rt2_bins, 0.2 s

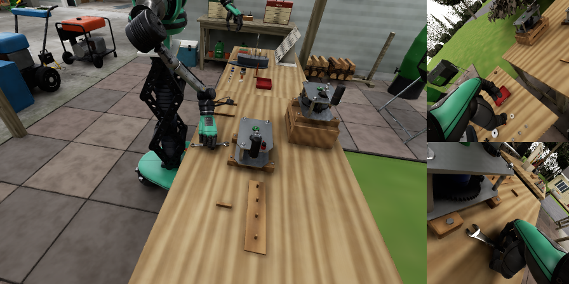R 245 -511 847, 0 0 -100, 11 -99 0, 9, tips 18 30 106, 17 65 108, 6 43 74, -10 41 66, -22 39 60. L 381 252 1173, 0 0 -100, -91 42 0, 36, tips 15 -22 124, 24 -72 125, 7 -73 125, -10 -40 66, -21 -39 60. Base. Camera 206 -1237 1447, 5 78 -62, 100 -2 5

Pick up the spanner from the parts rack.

0 128 128 127 128 128 128 230 128 128 128 128 128 128 128 128 128 128 128 128 128 128 128 128 128 128 128 128 128 161 128 128 128 128 128 128 128 128 128 128 128 128 128 128 128 128 128 128
